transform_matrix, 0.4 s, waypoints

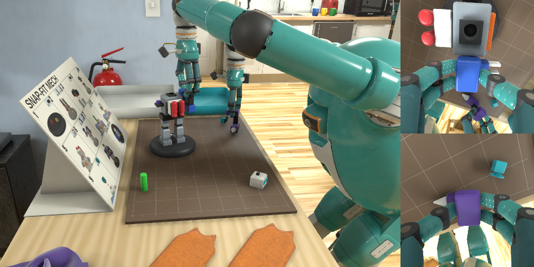R 371 -168 904, 0 0 -100, -28 -96 0, 21, tips 0 -18 145, 12 20 146, -12 20 146. L 526 -47 1014, -1 1 -100, 44 -90 -1, 21, tips 0 20 145, 12 -18 146, -12 -18 146. Base. Camera 512 914 1302, -2 -91 -41, -100 2 1
right matrix: 0.961 -0.276 0.003 0.371 -0.276 -0.961 0.001 -0.168 0.002 -0.002 -1.000 0.904; gripper: 0.021; thumb: 0.000 -0.018 0.145; index: 0.012 0.020 0.146; middle: -0.012 0.020 0.146
left matrix: 0.896 0.443 -0.006 0.526 0.443 -0.896 0.014 -0.047 0.001 -0.015 -1.000 1.014; gripper: 0.021; thumb: 0.000 0.020 0.145; index: 0.012 -0.018 0.146; middle: -0.012 -0.018 0.146
base: 0.000 0.000 0.000

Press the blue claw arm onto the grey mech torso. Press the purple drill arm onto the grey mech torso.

right matrix: 0.964 -0.267 -0.005 0.371 -0.267 -0.964 0.003 -0.168 -0.006 -0.001 -1.000 0.904; gripper: 0.007; thumb: 0.000 0.010 0.131; index: 0.012 -0.005 0.135; middle: -0.012 -0.004 0.136
left matrix: 0.900 0.435 -0.014 0.526 0.435 -0.900 0.014 -0.047 -0.006 -0.019 -1.000 1.011; gripper: 0.007; thumb: 0.000 -0.009 0.129; index: 0.012 0.005 0.136; middle: -0.012 0.005 0.136
base: -0.001 0.000 0.000
